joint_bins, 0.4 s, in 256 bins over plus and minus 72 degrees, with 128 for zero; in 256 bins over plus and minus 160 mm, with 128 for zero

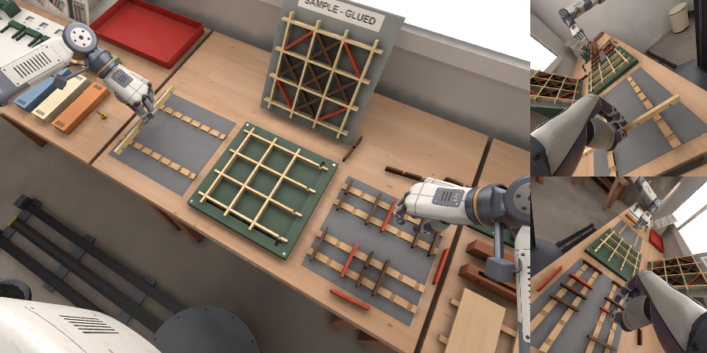R joints 82 58 -75 79 119 -85 -69, 554 -308 138, -1 0 -100, -1 100 0, 7, tips 15 31 124, 16 62 125, 6 44 74, -10 40 66, -21 39 59. L joints 79 65 -86 71 129 -80 -90, 531 393 56, 0 -8 -100, -1 100 -8, 1, tips 15 -38 124, 24 -54 126, 5 -54 125, -9 -41 61, -20 -38 55. Torso joints 653. Camera 262 -197 740, 36 27 -89, 52 -85 -5

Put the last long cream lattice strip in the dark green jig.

128 128 128 128 128 128 128 18 128 128 128 128 128 128 128 128 128 128 128 128 128 128 128 133 123 125 147 125 141 148 0 128 128 128 128 128 128 128 128 128 128 128 128 128 128 128 128
